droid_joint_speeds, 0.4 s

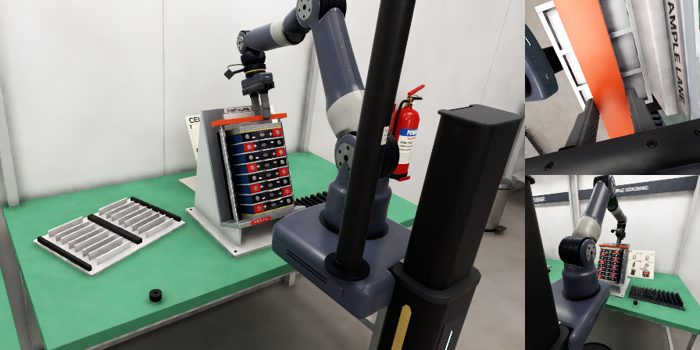R joints 5 43 63 -2 98 -93, 507 -48 347, -41 1 -91, 91 -3 -41, 36. Torso joints 589. Base. Camera -502 746 704, 71 -58 -40, -60 -80 8

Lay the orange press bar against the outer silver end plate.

[0.00, 0.00, 0.06, 0.00, -0.06, 0.00, 1.00, 0.000, 0.000, 0.000, 0.000]
